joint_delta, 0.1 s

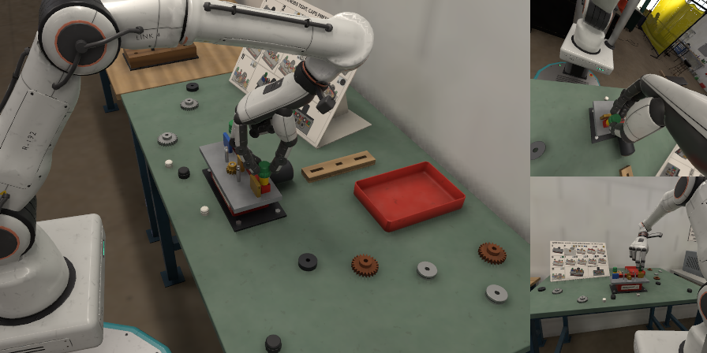R joints -5 27 79 -32 135 160, 530 93 140, 0 -1 -100, -91 42 0, 16, tips 20 45 176, 34 81 177, 9 84 177, -15 61 79, -31 60 73. Torso joints 392. Base. Camera 358 -676 755, 17 75 -64, 98 -22 0

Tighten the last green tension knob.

R499496503503497495485t501508498i499497499m500497499r500501500l501500500 B500500500
